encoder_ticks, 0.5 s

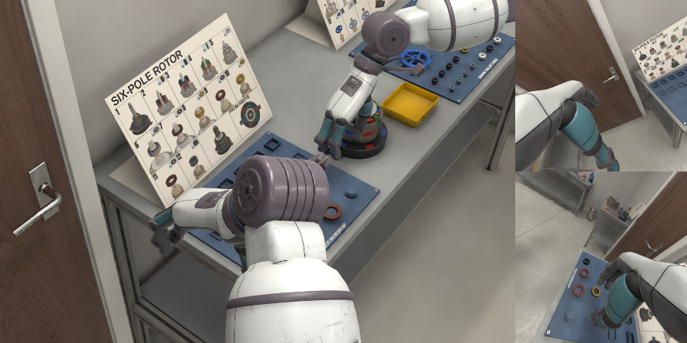R joints 130 66 -107 113 113 -52 -34, 634 -227 168, 0 -1 -100, 30 95 -1, 58, tips 21 19 153, 33 97 154, 9 97 155. L joints 122 74 -58 122 -96 95 -135, 585 357 437, 0 0 -100, -100 0 0, 119, tips 21 14 152, 30 -130 154, 6 -130 154. Torso joints 449. Camera 219 851 1242, 36 -60 -72, -86 -51 0
3525,2800,834,3337,3333,1457,1662,58,21,19,153,33,97,154,9,97,155,3433,2895,1387,3438,954,3135,513,119,21,14,152,30,-130,154,6,-130,154,449

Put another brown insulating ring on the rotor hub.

3435,2722,799,3348,3273,1563,1643,59,21,18,153,33,98,154,9,98,155,3447,2897,1373,3438,957,3131,514,119,21,13,152,30,-130,154,6,-130,154,448
